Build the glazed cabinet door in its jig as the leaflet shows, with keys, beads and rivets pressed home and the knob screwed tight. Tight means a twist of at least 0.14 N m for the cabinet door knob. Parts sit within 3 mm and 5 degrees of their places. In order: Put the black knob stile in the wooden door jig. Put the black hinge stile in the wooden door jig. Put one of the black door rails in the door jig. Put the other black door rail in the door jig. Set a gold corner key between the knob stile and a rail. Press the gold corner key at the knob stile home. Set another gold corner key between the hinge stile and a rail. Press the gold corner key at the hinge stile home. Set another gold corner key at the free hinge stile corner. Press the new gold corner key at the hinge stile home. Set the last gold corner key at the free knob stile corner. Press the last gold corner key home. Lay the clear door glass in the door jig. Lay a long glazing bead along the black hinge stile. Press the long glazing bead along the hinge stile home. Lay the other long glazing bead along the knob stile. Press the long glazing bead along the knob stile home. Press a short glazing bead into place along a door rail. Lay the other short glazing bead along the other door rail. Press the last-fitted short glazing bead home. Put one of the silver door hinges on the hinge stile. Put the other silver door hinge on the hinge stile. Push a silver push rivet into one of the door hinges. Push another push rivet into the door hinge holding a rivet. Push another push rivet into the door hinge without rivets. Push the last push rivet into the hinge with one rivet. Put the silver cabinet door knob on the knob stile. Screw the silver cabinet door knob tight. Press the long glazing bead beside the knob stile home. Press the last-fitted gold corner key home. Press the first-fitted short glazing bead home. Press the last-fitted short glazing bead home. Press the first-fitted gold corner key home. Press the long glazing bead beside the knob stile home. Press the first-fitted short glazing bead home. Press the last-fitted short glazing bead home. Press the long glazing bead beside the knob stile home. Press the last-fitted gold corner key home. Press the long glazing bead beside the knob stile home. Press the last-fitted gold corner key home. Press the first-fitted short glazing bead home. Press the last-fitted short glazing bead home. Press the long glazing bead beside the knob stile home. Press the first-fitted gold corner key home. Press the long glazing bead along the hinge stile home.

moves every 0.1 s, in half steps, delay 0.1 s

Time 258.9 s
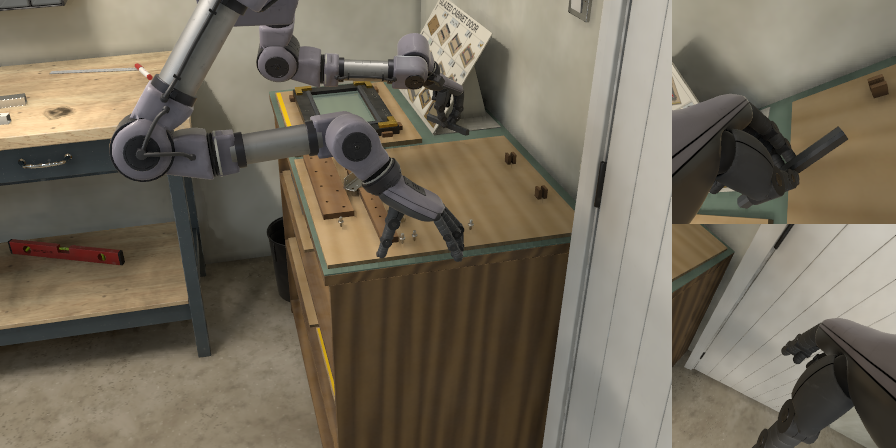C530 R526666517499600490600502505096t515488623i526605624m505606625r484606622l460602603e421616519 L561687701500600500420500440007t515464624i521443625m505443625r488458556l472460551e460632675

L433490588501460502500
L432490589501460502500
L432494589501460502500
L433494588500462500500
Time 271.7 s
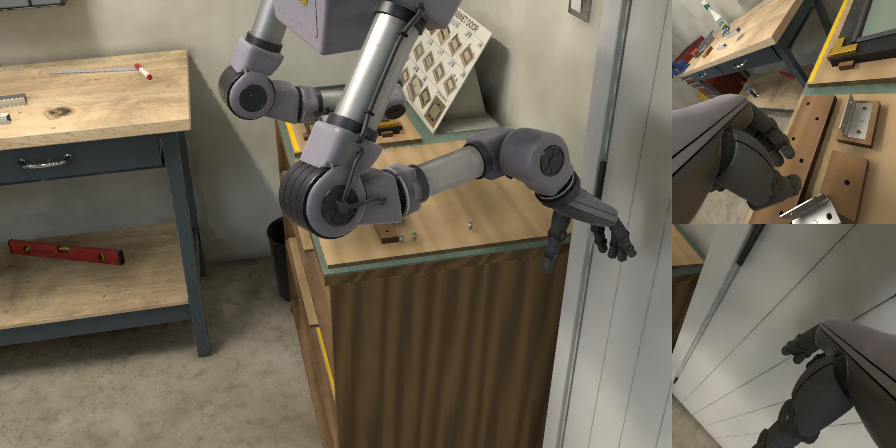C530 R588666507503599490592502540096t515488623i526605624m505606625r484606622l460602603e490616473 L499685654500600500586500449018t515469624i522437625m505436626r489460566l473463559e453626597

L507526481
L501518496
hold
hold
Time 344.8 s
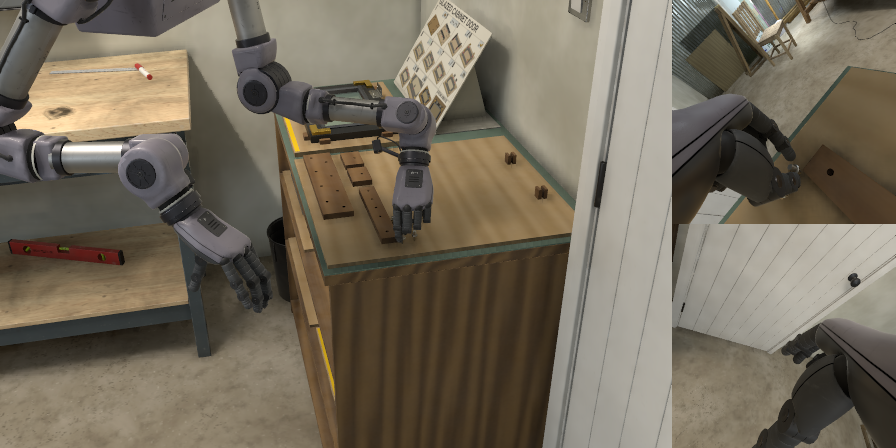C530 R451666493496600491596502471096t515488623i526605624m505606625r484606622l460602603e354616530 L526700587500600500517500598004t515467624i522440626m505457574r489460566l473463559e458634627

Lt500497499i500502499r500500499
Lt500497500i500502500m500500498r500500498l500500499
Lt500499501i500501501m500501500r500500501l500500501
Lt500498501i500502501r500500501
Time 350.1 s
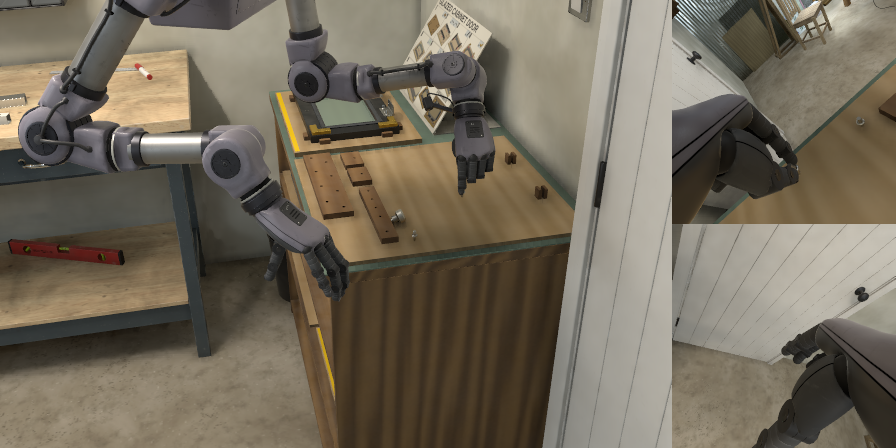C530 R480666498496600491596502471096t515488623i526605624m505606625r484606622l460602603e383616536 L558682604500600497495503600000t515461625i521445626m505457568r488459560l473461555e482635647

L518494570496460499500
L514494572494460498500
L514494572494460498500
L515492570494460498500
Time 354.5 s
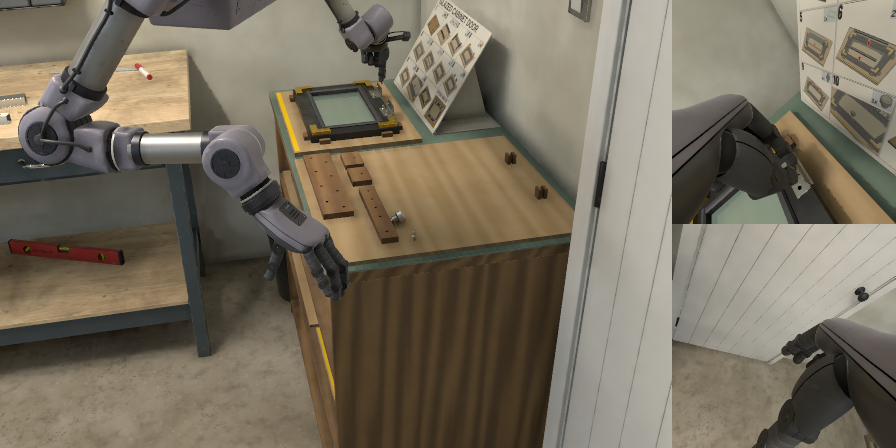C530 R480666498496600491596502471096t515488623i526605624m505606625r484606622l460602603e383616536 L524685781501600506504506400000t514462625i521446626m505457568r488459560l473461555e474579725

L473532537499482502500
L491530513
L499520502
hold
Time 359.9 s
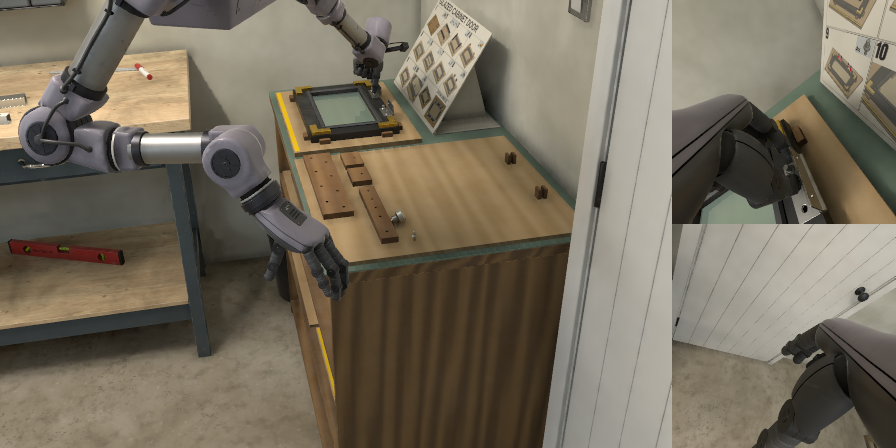C530 R480666498496600491596502471096t515488623i526605624m505606625r484606622l460602603e383616536 L520696790498600504518505402007t515469624i522438626m505457574r489460566l473463559e480601713

L488500499492500494500
L489500502492500497500
Lt500501500
hold
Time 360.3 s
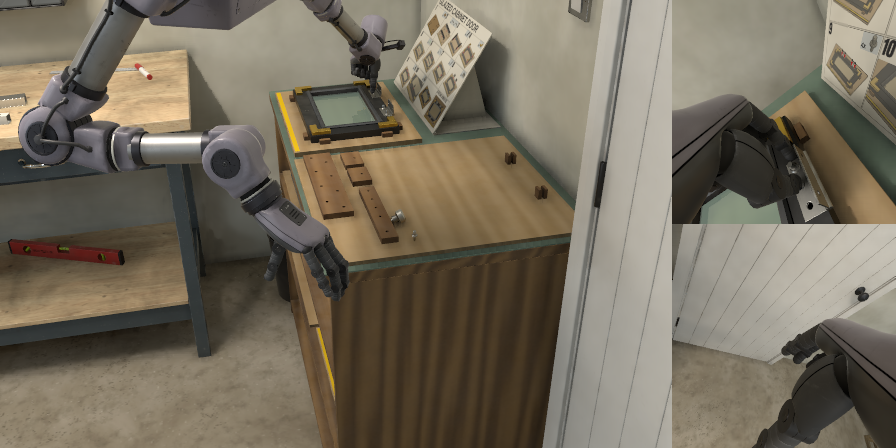C530 R480666498496600491596502471096t515488623i526605624m505606625r484606622l460602603e383616536 L518696790500600500518500402007t516469625i522438626m505457574r489460566l473463559e478599715

hold
L500498500t500495500i500504500
Lt499494500i499506500
Lt499494500i499506500
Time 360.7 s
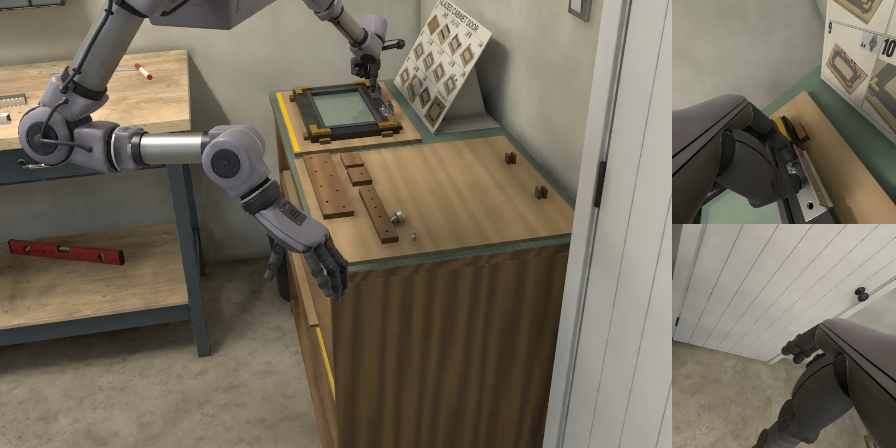C530 R480666498496600491596502471096t515488623i526605624m505606625r484606622l460602603e383616536 L518696789500600500518500402005t516468625i522440626m505457574r489460566l473463559e478599715

Lt500494500i500507500
Lt500494500
Lt500494500i500501499
Lt501496498i500507497
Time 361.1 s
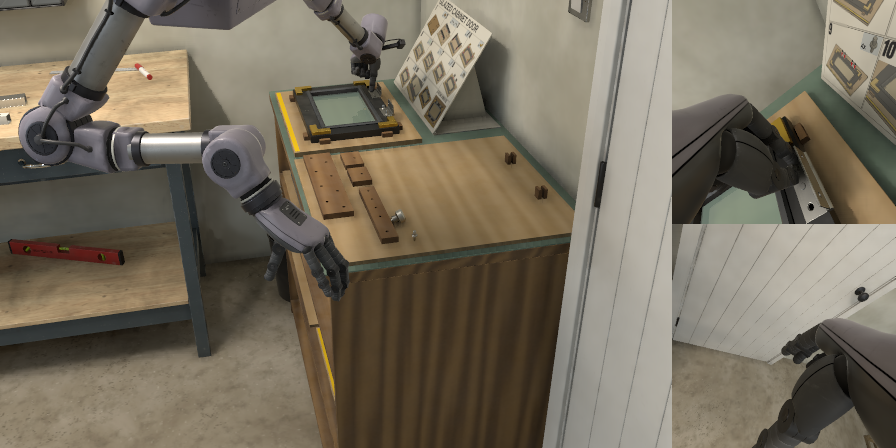C530 R480666498496600491596502471096t515488623i526605624m505606625r484606622l460602603e383616536 L518696790500600500518500402000t515462625i521444627m505457574r489460566l473463559e478599715

Lt501494497i499510496m500500497r500500497l500499498
Ll500500497
Lm500500497r500500497
Lt502494498m500500497r500500497l500500498
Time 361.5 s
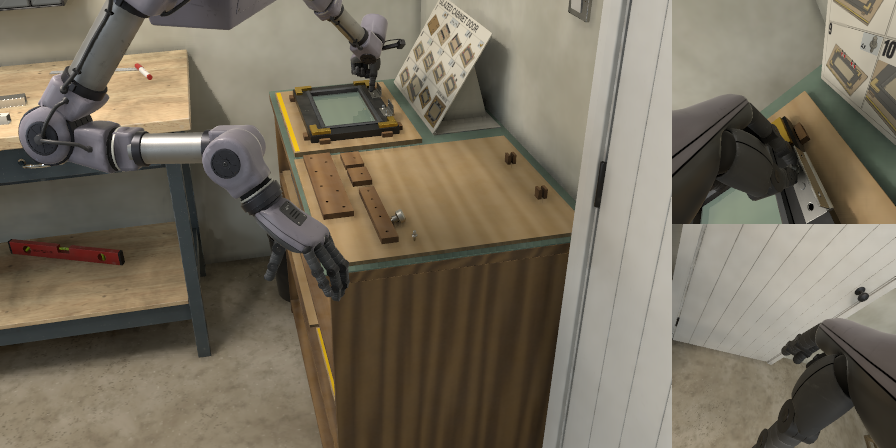C530 R480666498496600491596502471096t515488623i526605624m505606625r484606622l460602603e383616536 L518696790500600500518500402000t514462624i521446626m505457571r489460563l473462557e478599715

L498502499t503489496i499513495m500500497l500499498
L498504499t504483494i499519492m500500497r500499497
L499506497t504480492i498522490m500500497r500499497l500499498
L499508497m500500497l500499498
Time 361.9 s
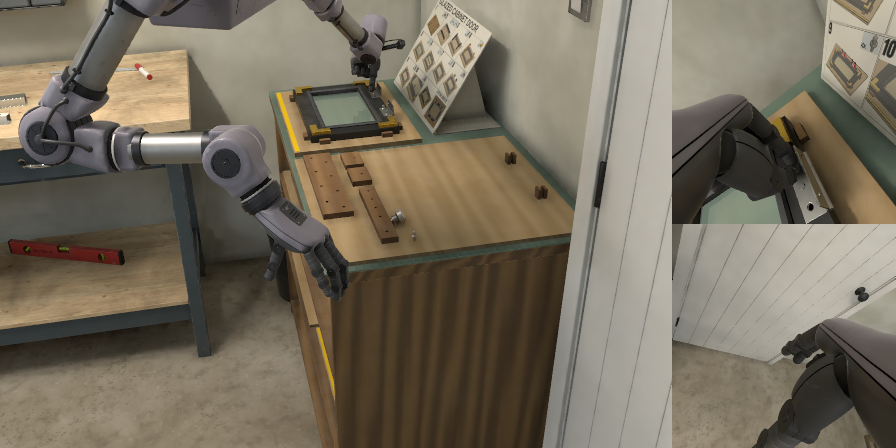C530 R480666499496600491596502471096t515488623i526605624m505606625r484606622l460602603e383616536 L518696790500600500518500402000t513460624i521446626m505457567r488459560l473462555e478599714

L498510496m500500497r500499498l500499498
L497510493t507482493m500499498r500499498l500499498
L496512492m500499498
hold
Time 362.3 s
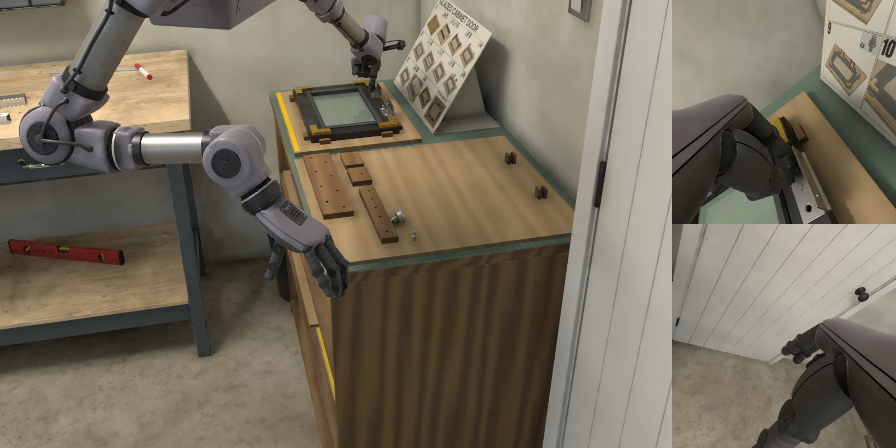C530 R480666499496600491596502471096t515488623i526605624m505606625r484606622l460602603e383616536 L519696790500600500518500402000t512460624i521447626m505456564r488458557l472460552e479600714

hold
L497508491t506485495i499515493r500499499
L497506491t502495499i500505498r500499500
Lt500501500i500501500r500500501
Li500501500r500501501
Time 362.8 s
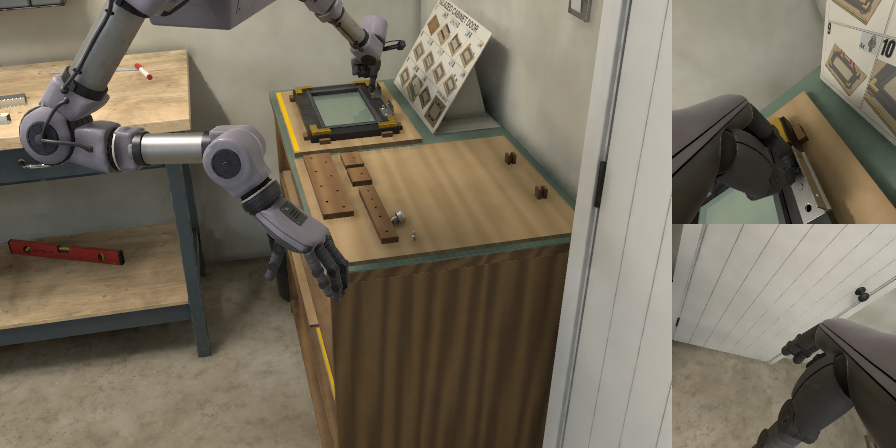C530 R480666499496600491596502471096t515488623i526605624m505606625r484606622l460602603e383616536 L519696790500600500518500402000t512460624i521446626m505456563r488457556l472460551e479600714

L496504495t500502500i500501500
L496500495i500500499
L496484495t500503500i500498499
L497464498t501507500i501494498m500501504r500501502l500501502
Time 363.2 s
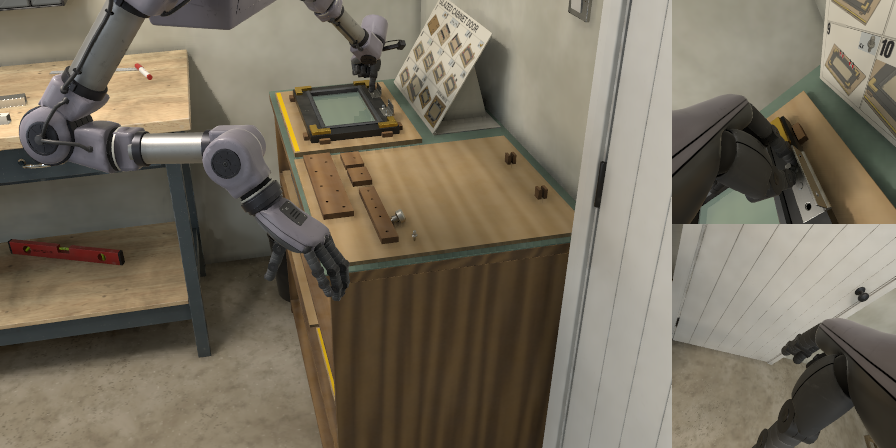C530 R480666499496600491596502471096t515488623i526605624m505606625r484606622l460602603e383616536 L519696789500600500518500402000t512462624i521444627m505456563r488458557l472460551e478599714

L496442502500500500500t502508500i501494497m500500506r500501505l500501504
L499434502t502505500i500494499m500500506r500501505l500501505
L501442498t502502500i500498501m500500506r500501506l500501505
L502460497m500500505l500501504
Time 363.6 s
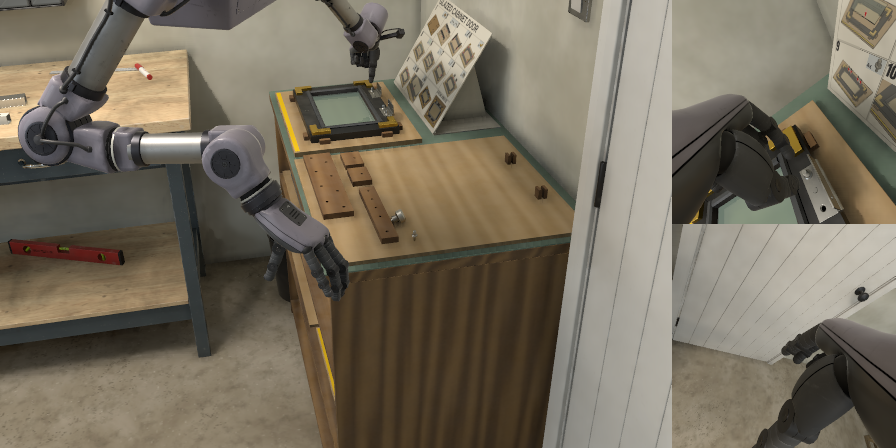C530 R480666498496600491596502471096t515488623i526605624m505606625r484606622l460602603e383616536 L518686789500600501518501402009t513470624i522437624m505456568r489459561l473461555e475584723

L501482498r500500503
L500494500m500500502
L500498500
hold
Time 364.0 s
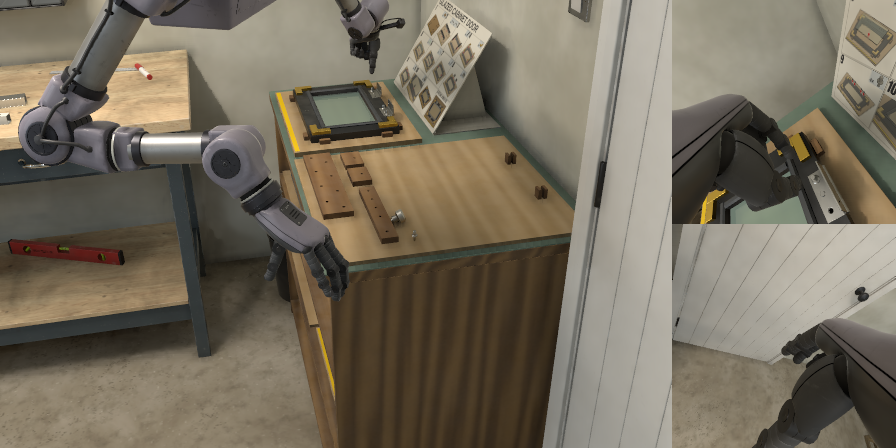C530 R480666498496600491596502471096t515488623i526605624m505606625r484606622l460602603e383616536 L518681789500600500518500402009t515470624i522437625m505456574r489460566l473462559e478574727

hold
B499500499
B496498493
B493495486
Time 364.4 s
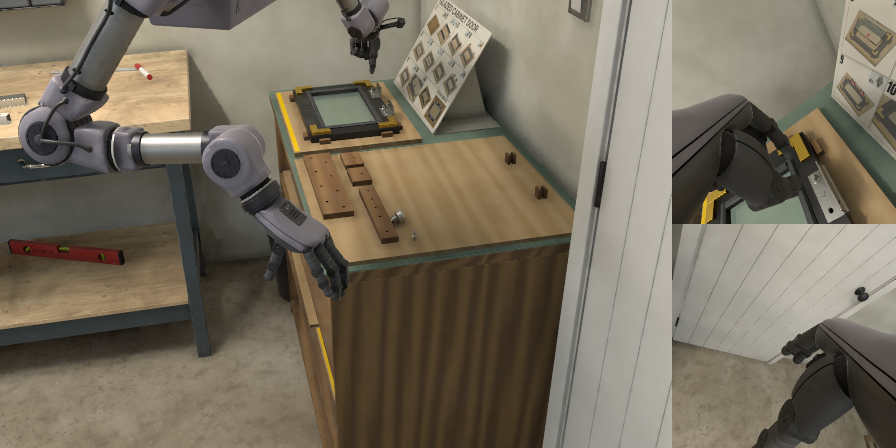C530 R480666498496600491596502471096t515488623i526605624m505606625r484606622l460602603e383616536 L518681789500600500518500402009t515470624i522437625m505456574r489460566l473462559e478574727

B492495484
B494496489
B494497489
B493495485
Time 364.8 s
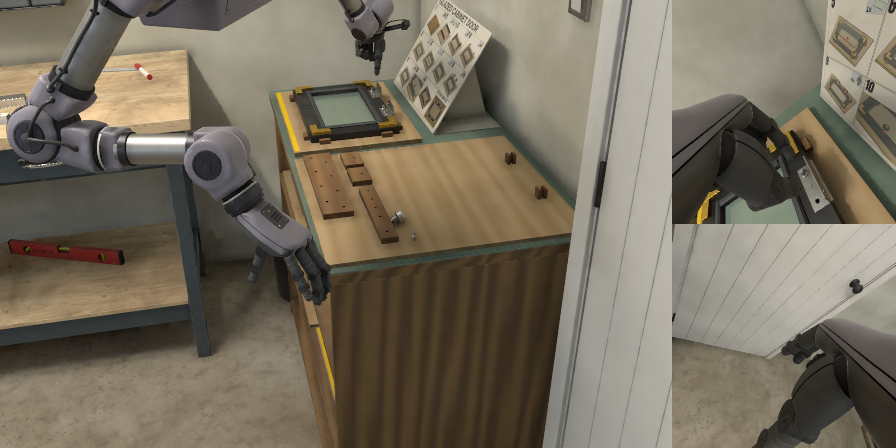C530 R473666496495600491594502467096t515488623i526605624m505606625r484606622l460602603e377616538 L522681785500600500514500401009t515470624i522437625m505456574r489460566l473462559e480574725

B493495485
B495496490
B494496489
B493495485
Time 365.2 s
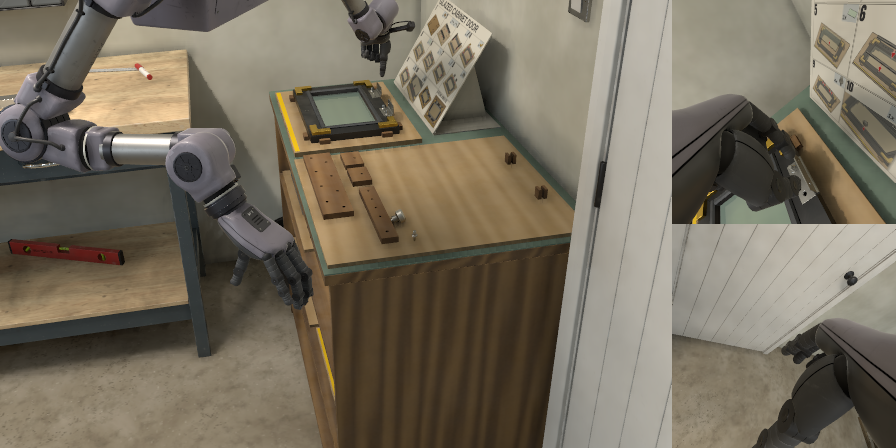C530 R467666495495600492593502464096t515488623i526605624m505606625r484606622l460602603e372616540 L526681782500600500511500401009t515470624i522437625m505456574r489460566l473462559e481574723

B494496486
B495497490
B494496488
B492494484
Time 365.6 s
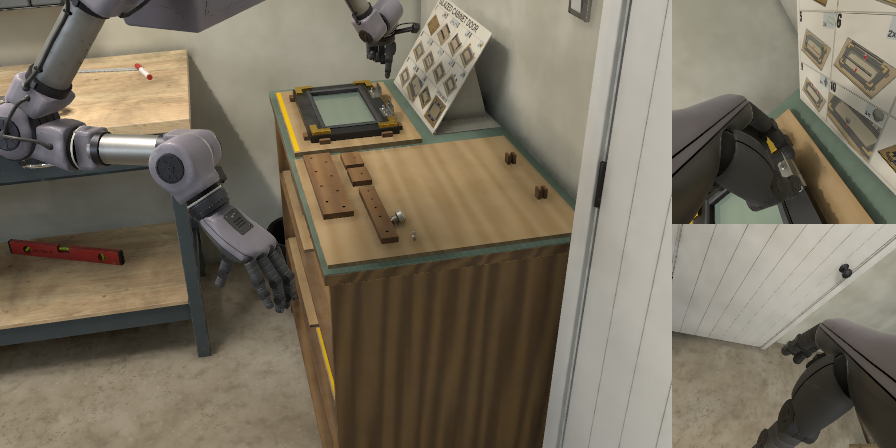C530 R460666493495600492592502460096t515488623i526605624m505606625r484606622l460602603e368616542 L530681778500600500507500400009t515470624i522437625m505456574r489460566l473462559e483574721

B494495487
B495496490
B494495487
B493494484
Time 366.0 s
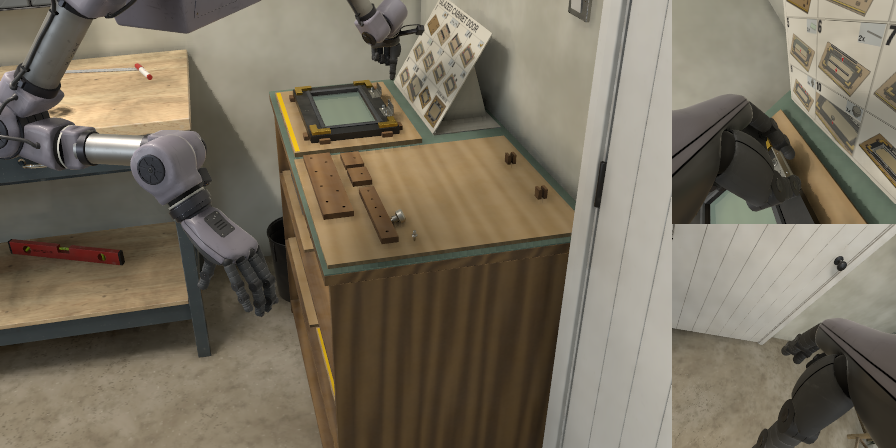C530 R454666492494600492590502457096t515488623i526605624m505606625r484606622l460602603e363616543 L533681774500600500504500400009t515470624i522437625m505456574r489460566l473462559e484574718

B495496489
hold
hold
hold
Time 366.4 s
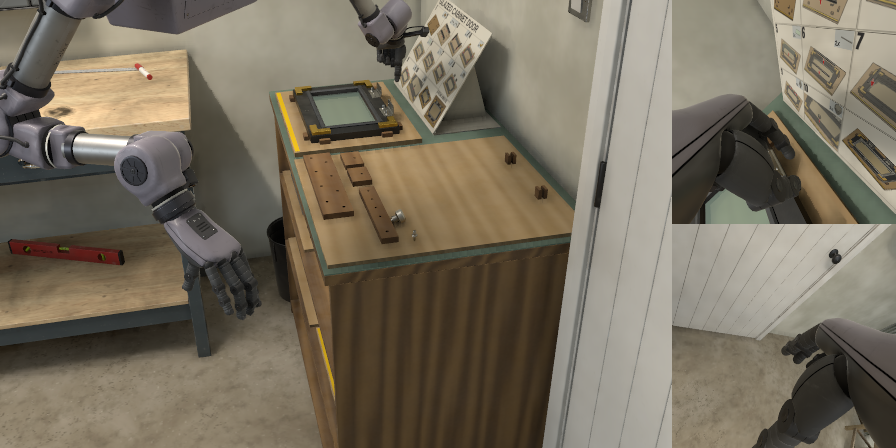C530 R448666491494600492589502454096t515488623i526605624m505606625r484606622l460602603e359616545 L536681771500600500501500400009t515470624i522437625m505456574r489460566l473462559e486574716

hold
hold
hold
L515498476504508502500
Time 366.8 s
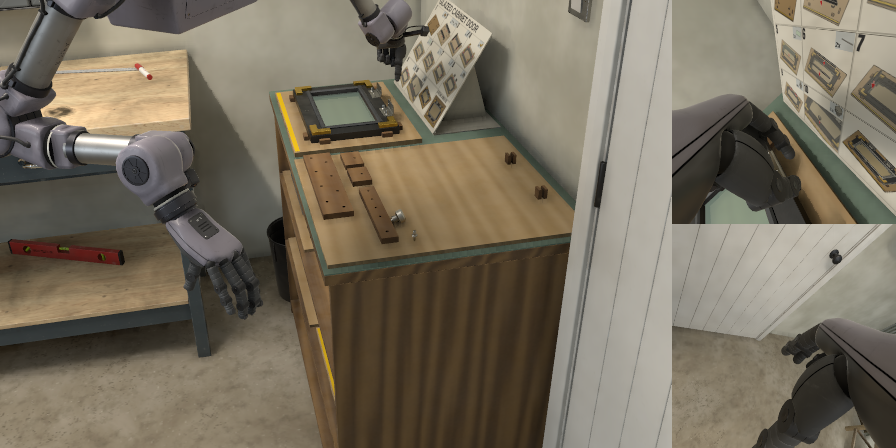C530 R448666491494600492589502455096t515488623i526605624m505606625r484606622l460602603e359616545 L536681771500600500501500400009t515470624i522437625m505456574r489460566l473462559e486574717

L531498448505516502500
L546496420508524506500
L554496406510528507500
L558496399513532506500
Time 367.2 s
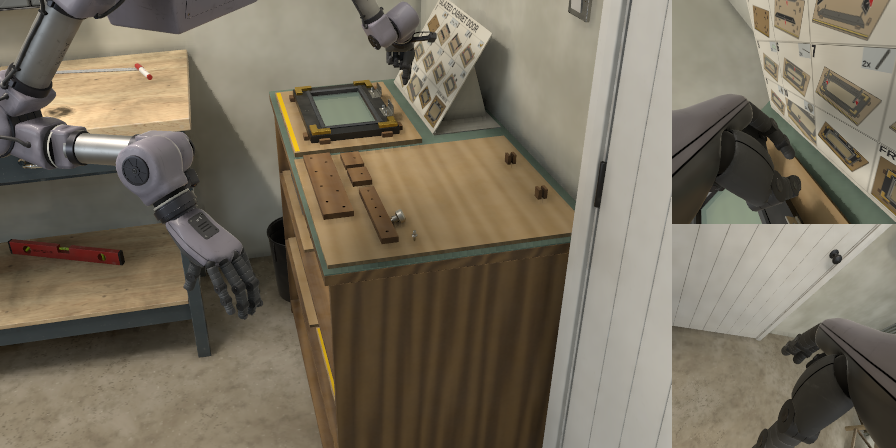C530 R448666491494600492589502454096t515488623i526605624m505606625r484606622l460602603e359616545 L543680760497600505488505401009t515470624i522437625m505456574r489460566l473462559e488572717

L557496396511532505500
L552498396511534505500
L550498395512536503500
L543500397510538502500
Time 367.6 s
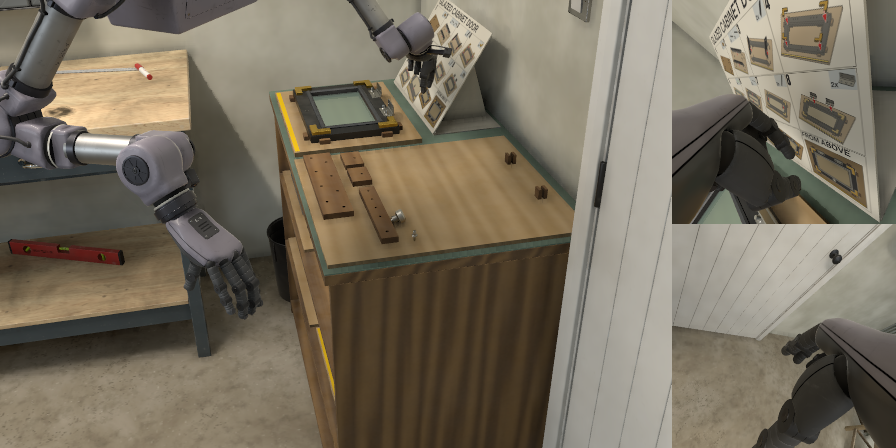C530 R448666491494600492589502454096t515488623i526605624m505606625r484606622l460602603e359616545 L554679739496599515465512407009t515470624i522437625m505456574r489460566l473462559e487577715

L539500401508538501500
L536500404506538501500
L530502408506538501500
L523502412507538499500
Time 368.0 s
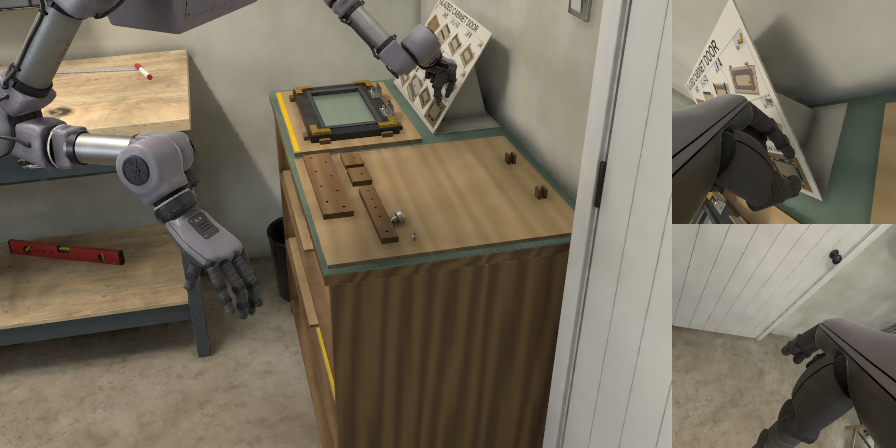C530 R448666491494599492589502454096t515488623i526605624m505606625r484606622l460602603e359616545 L562679719499598521442517421009t515470624i522437625m505456574r489460566l473462559e481591710

L518502414505540498500
L515502417503540499500
L513502421503540499500
L510504423501540498500
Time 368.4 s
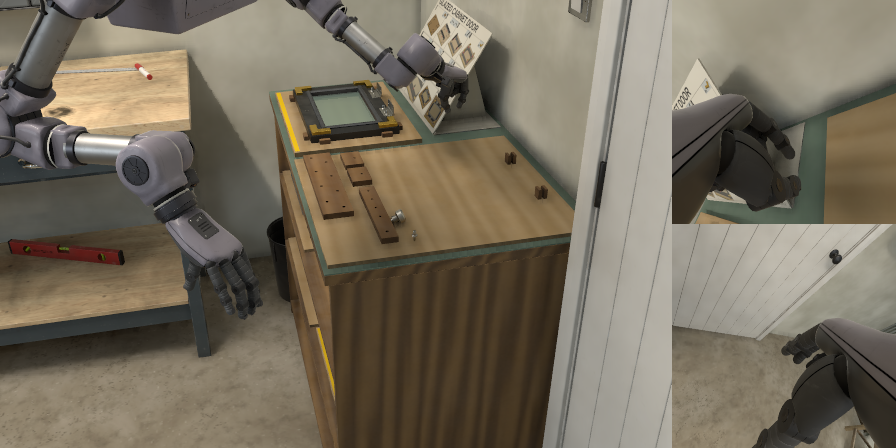C530 R448666491494600492589502454096t515488623i526605624m505606625r484606622l460602603e359616545 L566679702506597524422520440009t515470624i522437625m505456574r489460566l473462559e476601704

L504504425501540498500
L502504431500538500500
L500504430500540500500
L497504433498540499500
